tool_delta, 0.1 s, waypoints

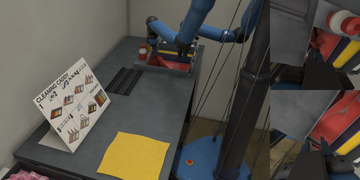R 310 764 1516, -1 100 5, -47 -5 88, 39. L 138 762 1580, 14 99 3, 22 -6 97, 8. Base. Camera 1708, 0 56 83, 100 0 0

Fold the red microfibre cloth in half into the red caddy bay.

R503504511501502470500 L500501508502496496499 B500500500
